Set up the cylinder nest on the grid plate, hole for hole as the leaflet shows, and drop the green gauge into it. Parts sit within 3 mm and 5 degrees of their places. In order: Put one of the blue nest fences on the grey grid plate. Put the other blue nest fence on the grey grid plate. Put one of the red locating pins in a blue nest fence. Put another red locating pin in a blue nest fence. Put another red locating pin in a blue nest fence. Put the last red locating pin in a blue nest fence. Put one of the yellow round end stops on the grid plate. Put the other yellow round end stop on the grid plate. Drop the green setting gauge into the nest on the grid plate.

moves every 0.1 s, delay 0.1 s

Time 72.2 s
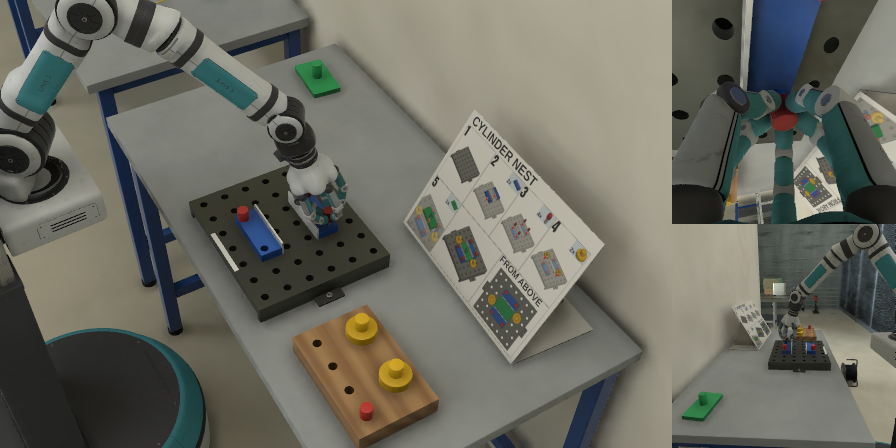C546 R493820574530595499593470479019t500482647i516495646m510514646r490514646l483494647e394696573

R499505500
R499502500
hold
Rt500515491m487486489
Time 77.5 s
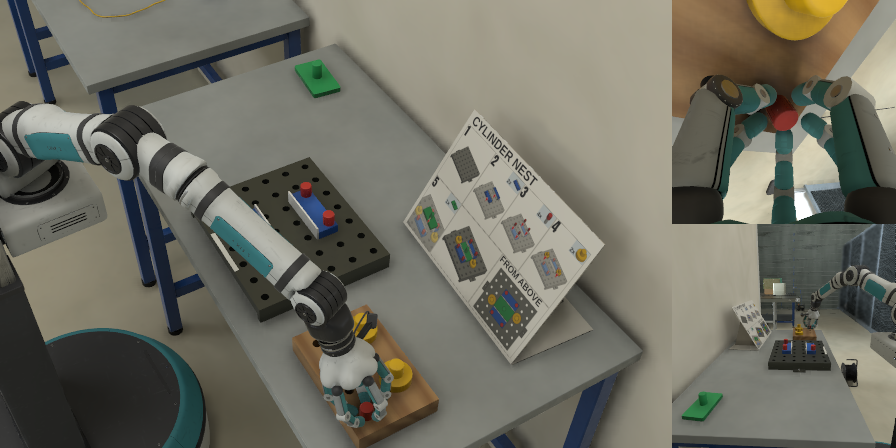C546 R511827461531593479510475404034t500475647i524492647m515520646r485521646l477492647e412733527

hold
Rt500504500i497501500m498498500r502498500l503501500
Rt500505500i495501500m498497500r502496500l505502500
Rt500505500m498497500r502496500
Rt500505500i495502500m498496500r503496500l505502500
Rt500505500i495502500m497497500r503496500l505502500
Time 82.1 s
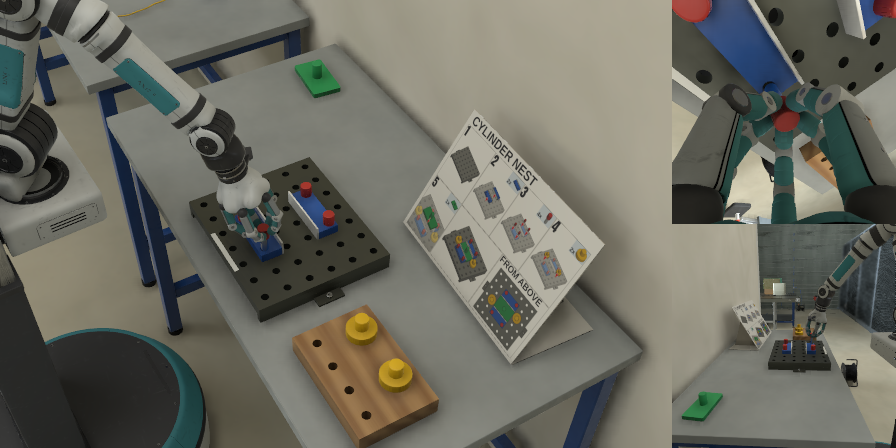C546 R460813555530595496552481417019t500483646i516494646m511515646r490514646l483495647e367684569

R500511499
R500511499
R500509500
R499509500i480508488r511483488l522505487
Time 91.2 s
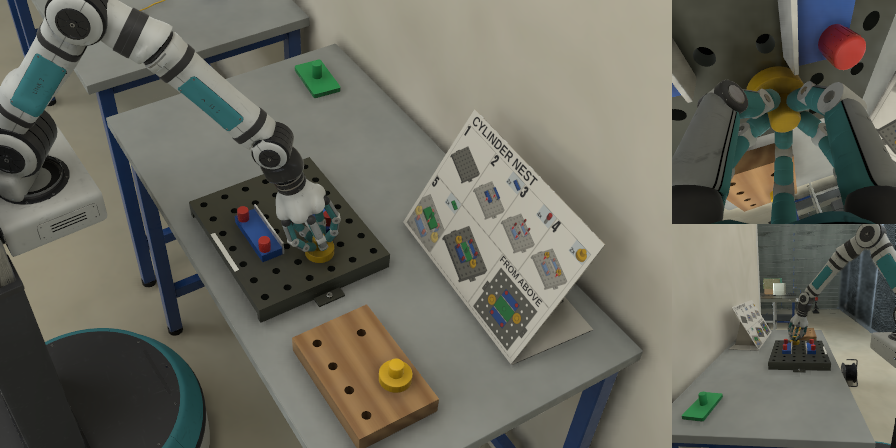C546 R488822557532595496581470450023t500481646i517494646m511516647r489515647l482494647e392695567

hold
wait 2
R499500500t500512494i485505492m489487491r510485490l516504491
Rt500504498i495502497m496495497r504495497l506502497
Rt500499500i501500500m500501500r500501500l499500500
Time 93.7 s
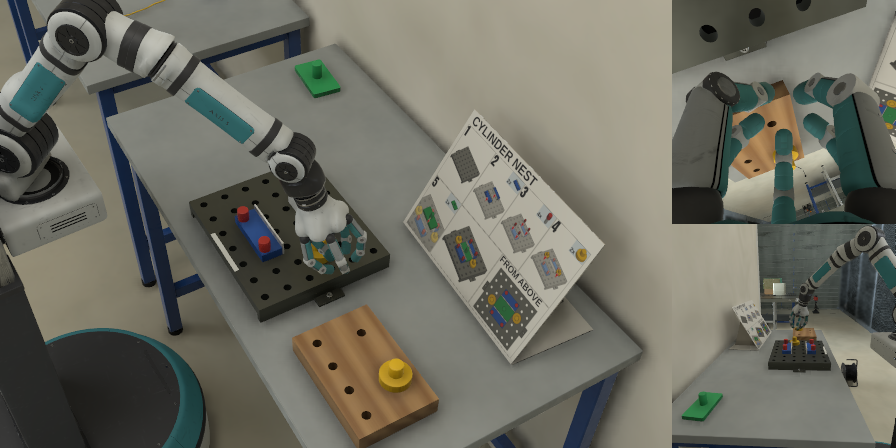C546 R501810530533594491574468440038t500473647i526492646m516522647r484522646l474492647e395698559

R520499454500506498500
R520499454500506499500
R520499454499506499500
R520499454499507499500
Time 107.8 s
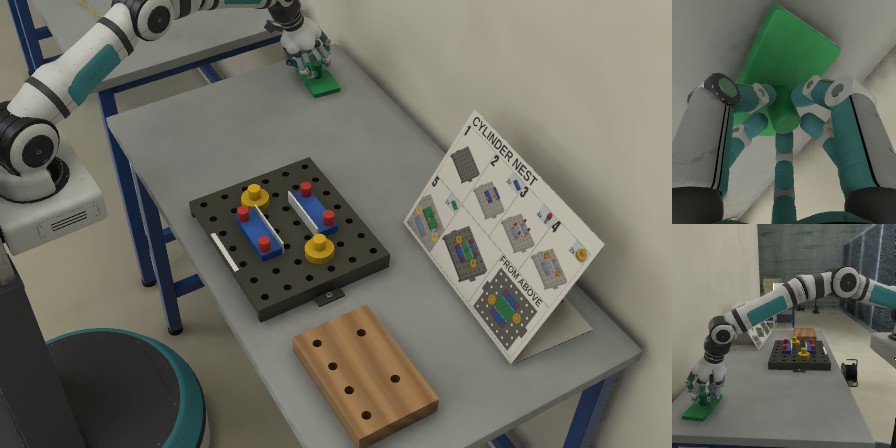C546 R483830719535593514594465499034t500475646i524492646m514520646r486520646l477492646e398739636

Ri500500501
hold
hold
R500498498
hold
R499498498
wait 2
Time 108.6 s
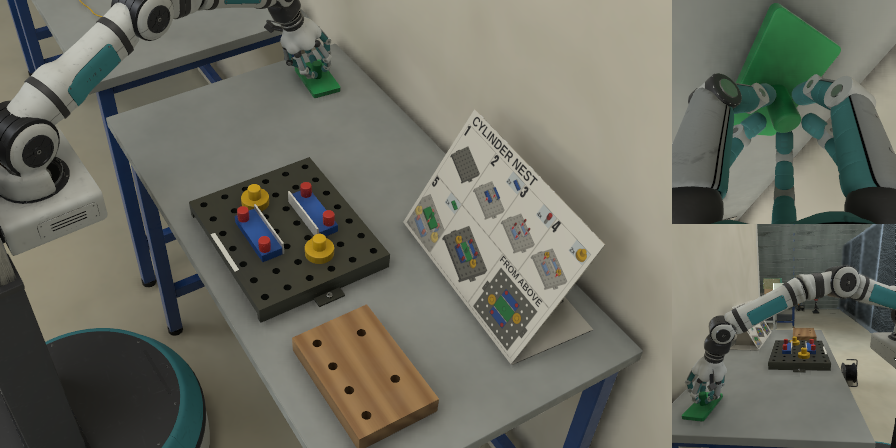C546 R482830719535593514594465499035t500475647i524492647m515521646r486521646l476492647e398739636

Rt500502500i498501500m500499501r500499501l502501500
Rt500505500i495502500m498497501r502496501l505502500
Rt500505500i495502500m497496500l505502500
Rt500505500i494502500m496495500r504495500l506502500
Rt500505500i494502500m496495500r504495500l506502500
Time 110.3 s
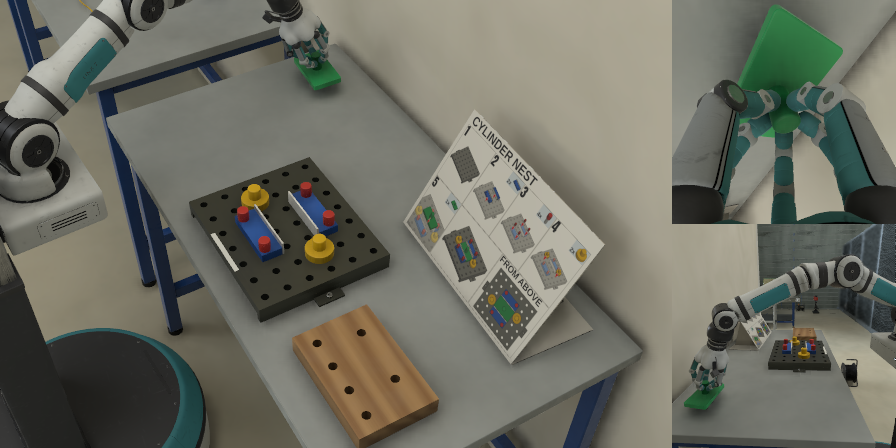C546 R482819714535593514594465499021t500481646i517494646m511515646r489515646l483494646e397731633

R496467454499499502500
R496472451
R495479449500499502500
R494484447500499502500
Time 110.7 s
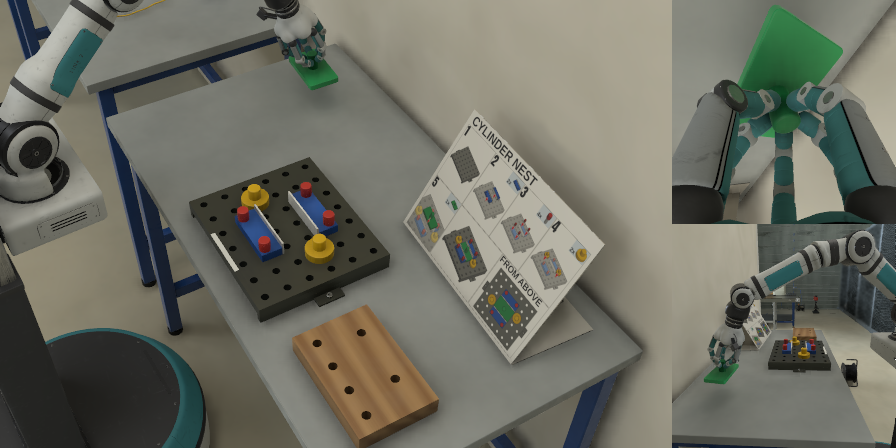C546 R480807695533593514594467501021t500481646i517494646m511515646r489515646l483494646e393712621

R495490445499499502500
R495494445
R495497444499499502500
R494498444
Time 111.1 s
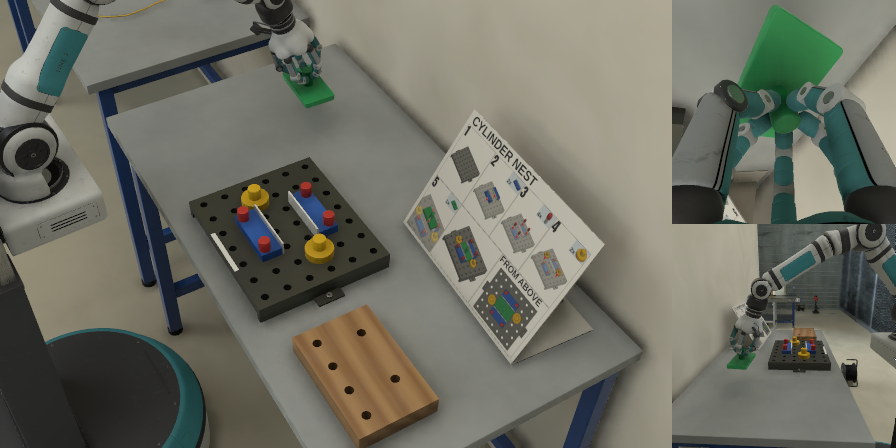C546 R478803672531594515595468503021t500481646i517494646m511515646r489515646l483494646e388700607

R494499444500499501500
R494499445500499501500
R495498445499499501500
R495498445499499501500
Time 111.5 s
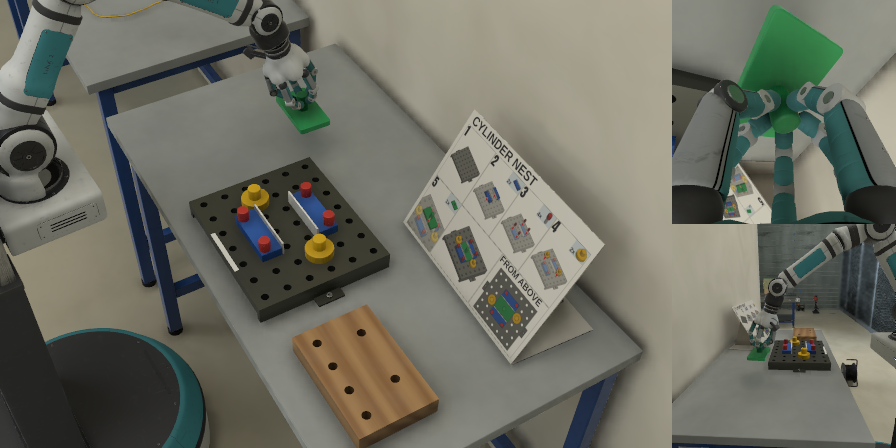C546 R476803648529594515595470504021t500481646i517494646m511515646r489515646l483494646e383693595

R495499444499499501500
R494499444499499501500m488484490l521505488
R494499445
R494498445500499500500
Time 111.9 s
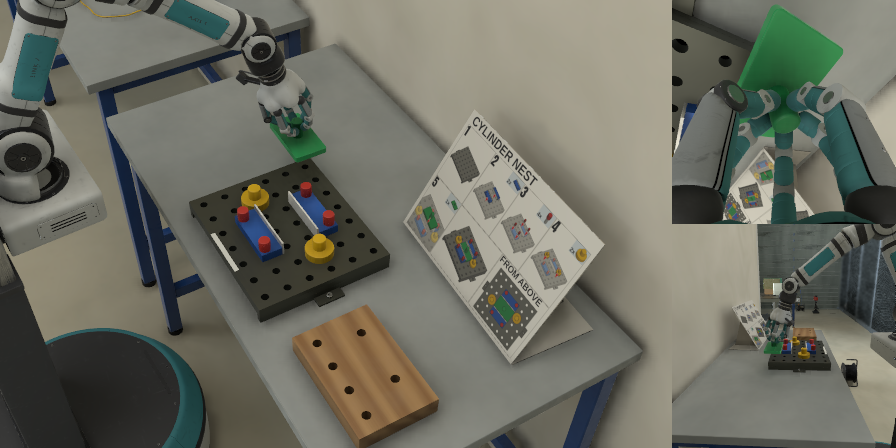C546 R474803624528595515596471506021t500481646i517494646m511515646r489514646l483494646e378688586

R495499445499499500500
R494499445499499500500
R494500445499499500500
R494502445
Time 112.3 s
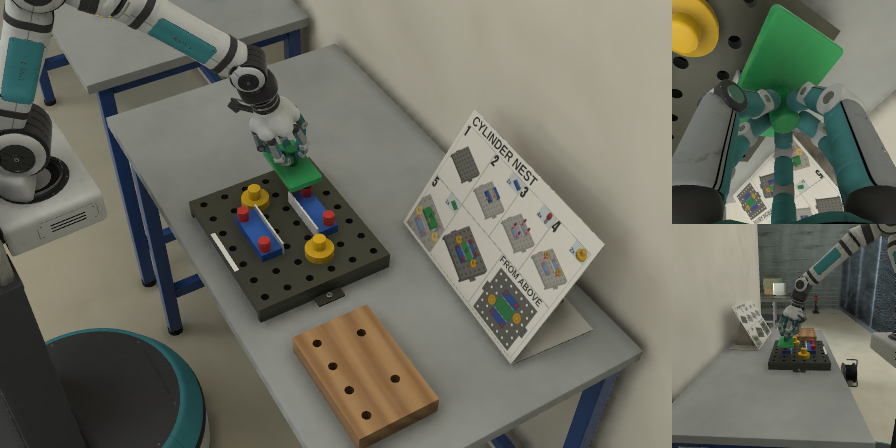C546 R472803601528595515595471508021t500481646i517494646m511515646r489514646l483494646e373686578

R495506447499499500500
R494510450
R496512462499499499500
R497512476
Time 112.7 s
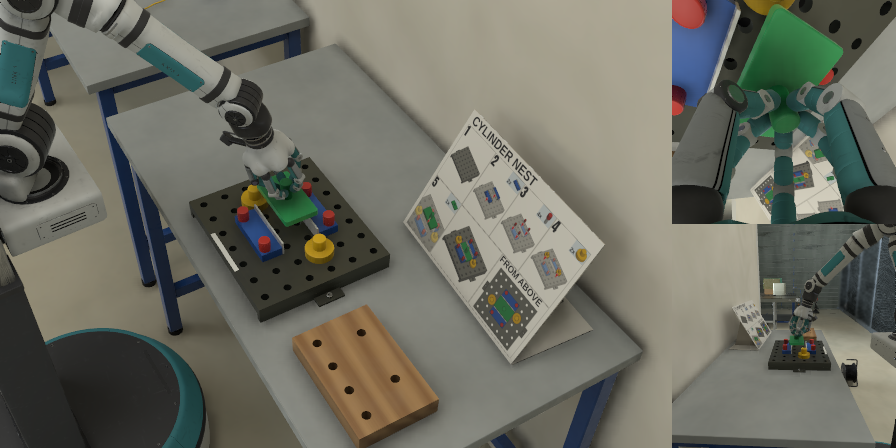C546 R471807579528595515595471509021t500481646i517494646m511515646r489514646l483494646e372685572

R498507489
hold
hold
hold
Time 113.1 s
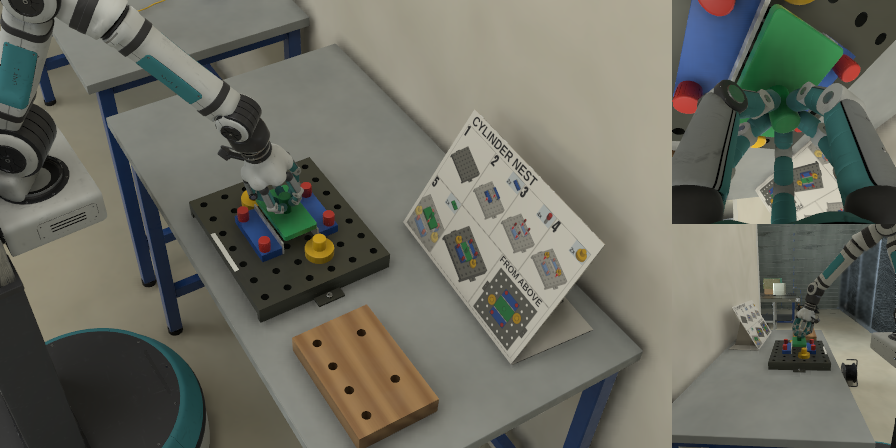C546 R470810575528595515595470510021t500481646i517494646m511515646r489514646l483494646e374686570

hold
R499499499
R499500500
R499502501
R499503502
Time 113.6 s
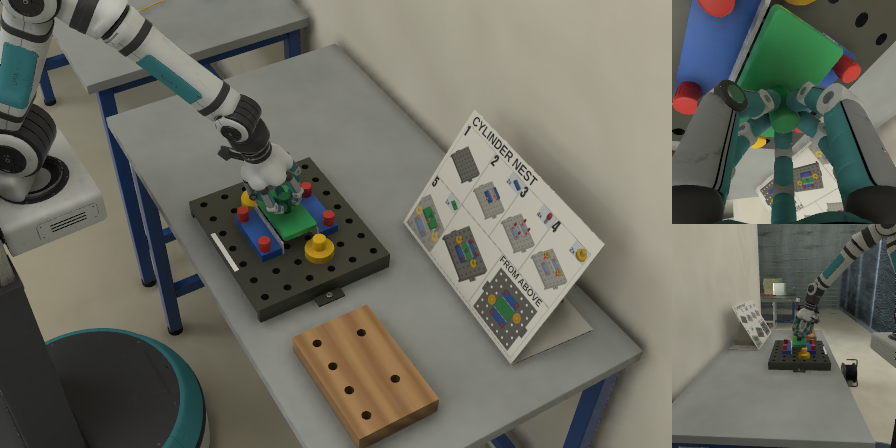C546 R470810575528595515595470510021t500481646i517494646m511515646r489514646l483494646e374686571

R499503501
R499503500
R499504500500500499500
R499505500
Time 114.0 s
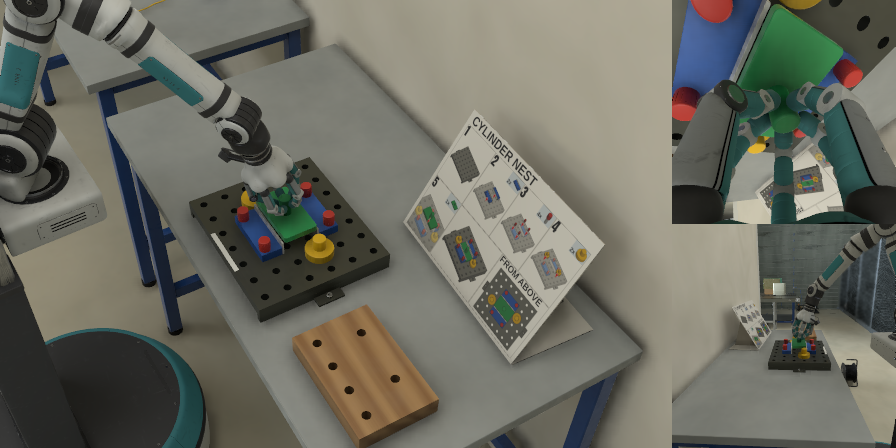C546 R470812575528595514595470510021t500481646i517494646m511515646r489514646l483494646e375686571

R499507500
R499508499
R499507499m490484489r513483487l521507487
R499507499
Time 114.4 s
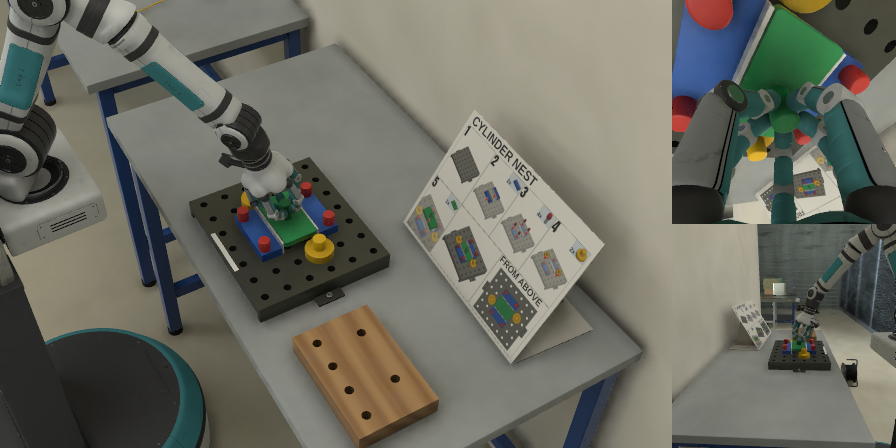C546 R470816575529595514595469510021t500481646i517494646m511515646r489514646l483494646e377687571

R499508500
R500508500
R500506500
R499503500
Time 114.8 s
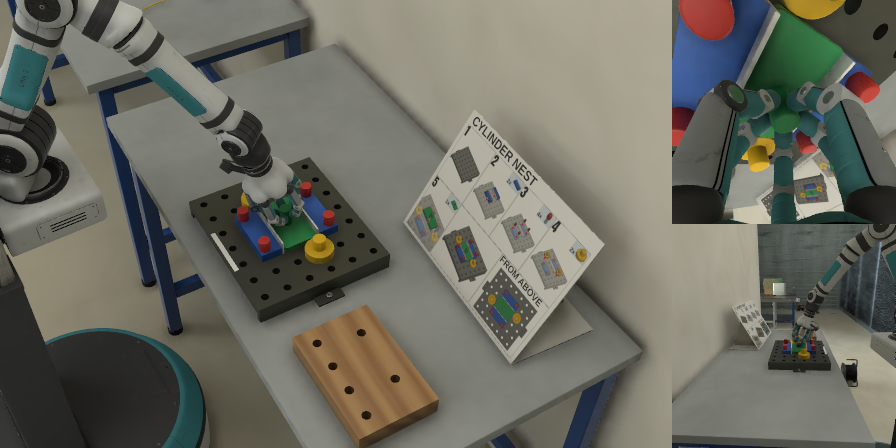C546 R470820575529595514595470510021t500481646i517494646m511515646r489514646l483494646e380688570

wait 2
Rt500511495i484504491m492488493r509487491l516505491
Rt500504499i494501498m497496498r503495498l506502498
Rt500499500i501500500m501500500r500501500l499500500
hold
R500501500t500499499m500500499r500500499
Ri501500499m500500499r500500499l500500499
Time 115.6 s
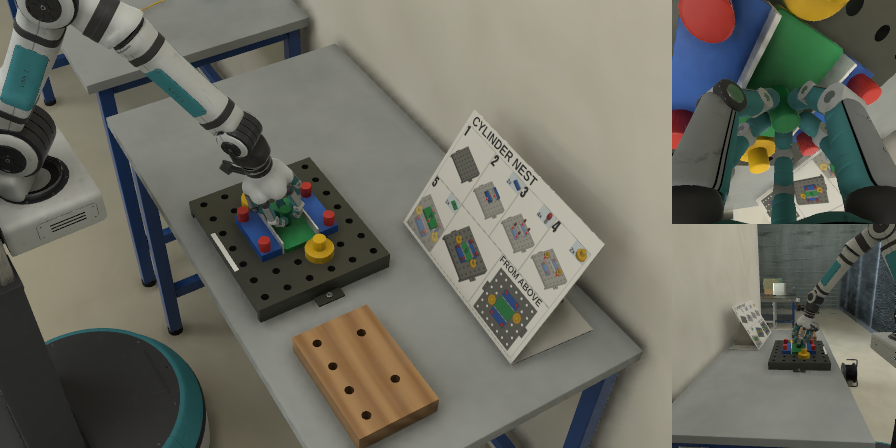C546 R470820575529595514595469510025t500479646i519494647m512517647r488516647l481494647e380688570

Rt500497500i503499500m501502500r498502500l497499500
Rt500495500i504498500m502503500r498503500l496498500
Rt500496500l496498500
R499499499t500499500i503499500r498503500l497499500
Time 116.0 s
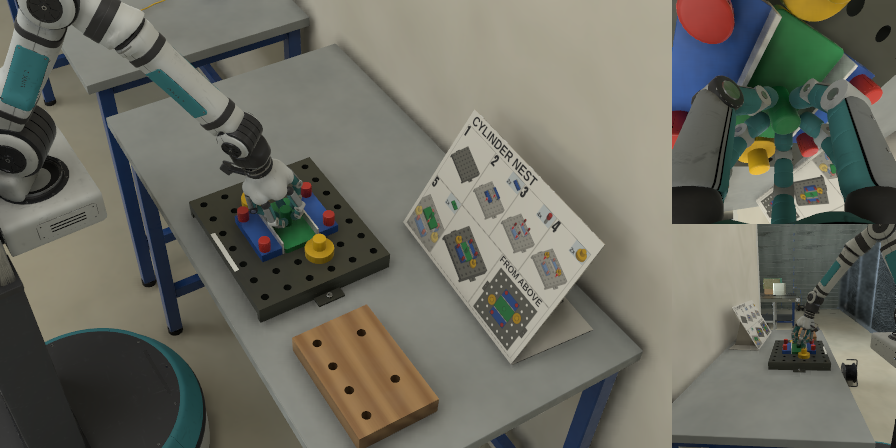C546 R470821575529595514595470510029t500476646i521493646m513518646r487517646l479493646e381689570

R499498499m501501500
R499491499
R499484499t500500501m500501500
R497477499499501500500
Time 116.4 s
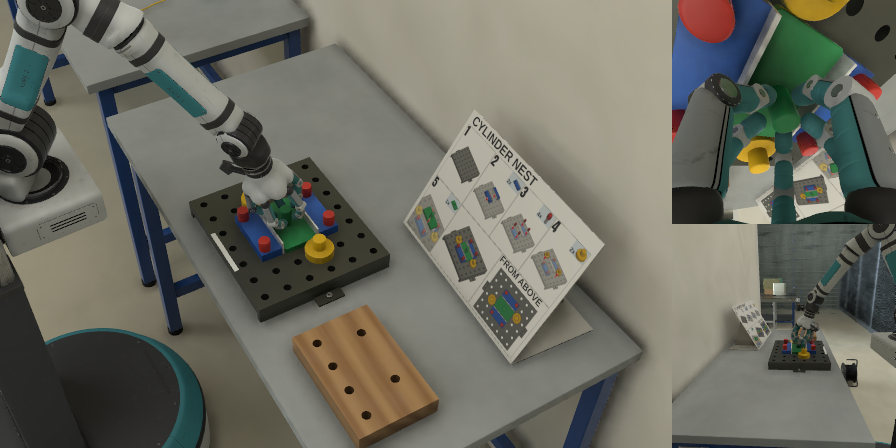C546 R470819575529595514595469510034t500475646i524492646m515520646r485520646l476492646e380688570

R495472498498501500500t500499500
R491468496497500499500
R489468494496501499500
R490475494496501499500
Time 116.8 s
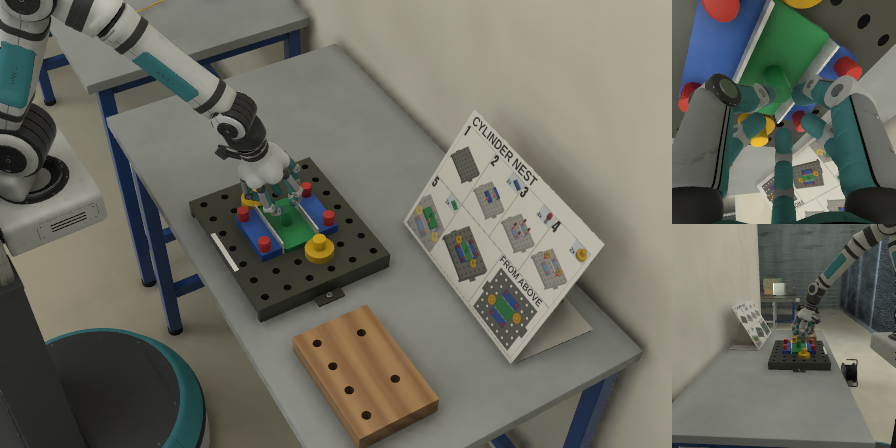C546 R469808574530595512595469510035t500475646i524492646m514520646r485520647l476492646e370685571

R492484496497500500500
R496492498498500500500
R499497499
hold
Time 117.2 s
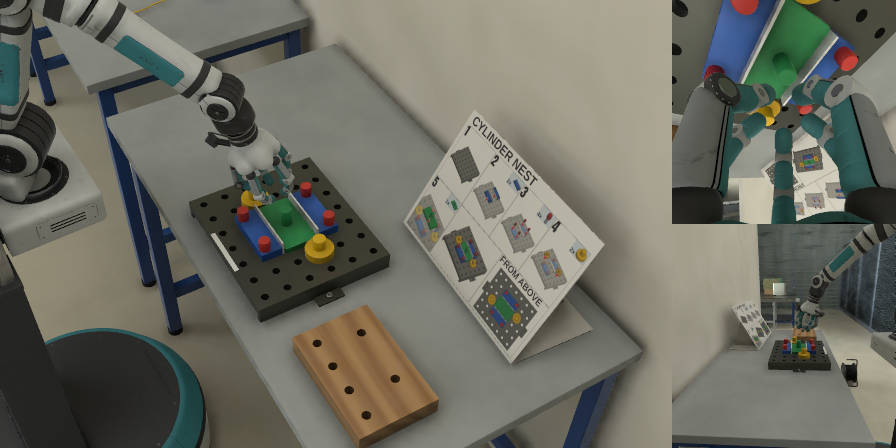C546 R465800572531595507594468511035t500474646i524492646m514520646r485520647l476492646e362683572

hold
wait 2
R500500500
R500500501
hold
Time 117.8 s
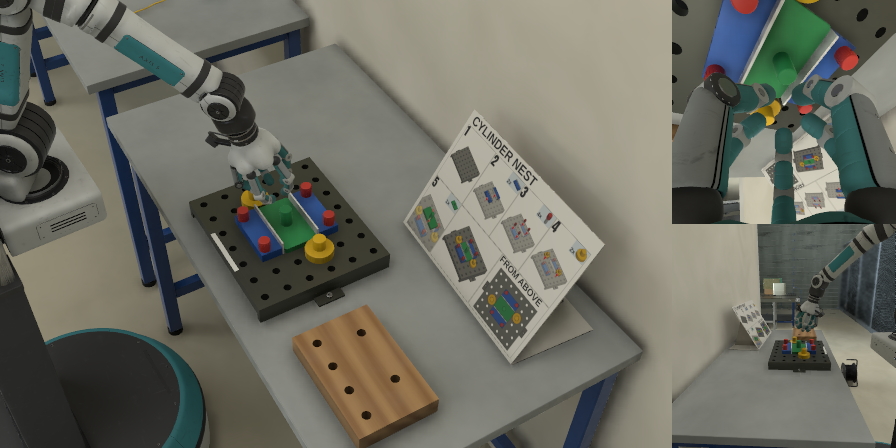C546 R466800573531595507594469511035t500474646i524492646m514520646r485520647l476492646e363683572

hold
hold
R493494496498501500500t500496500i504499500m503504500r498504500l496499500
R488488493495501499500t500493500i508498500m505506500r496506500l493498500
R487486493494501498500t500490500i510497500m507509500r494509500l490497500
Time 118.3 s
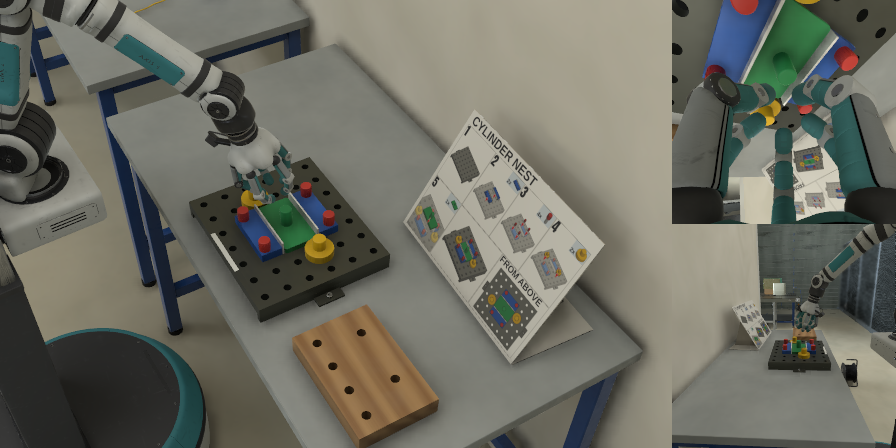C546 R465800572531595506594469511037t500473646i525492646m515521646r484521646l475492646e361682572

R489489495496501499500t500491500i509497500m506508500r494508500l491497500
R494494497498500500500r496505500
hold
hold
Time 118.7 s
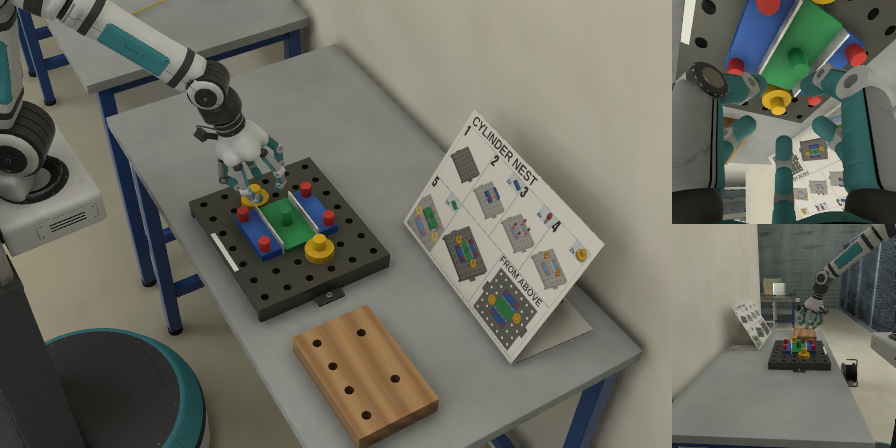C546 R460795570533595500594468512059t500462646i535489646m522530646r478530646l465488646e354681572

hold
hold
hold
R500499499
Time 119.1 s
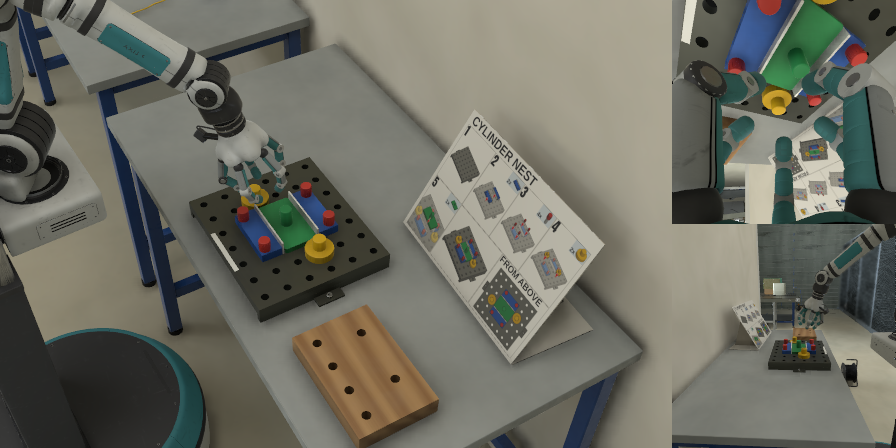C546 R460795570532595500594468512061t500462646i536488646m523531646r478531647l464488646e354681572

hold
hold
hold
hold
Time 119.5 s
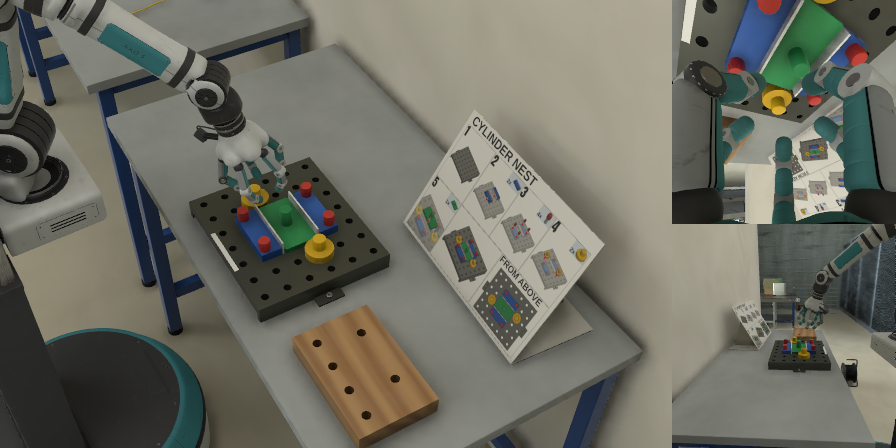C546 R461795570532595500594468512061t500462646i536488646m523531646r478531647l464488646e354681572

done
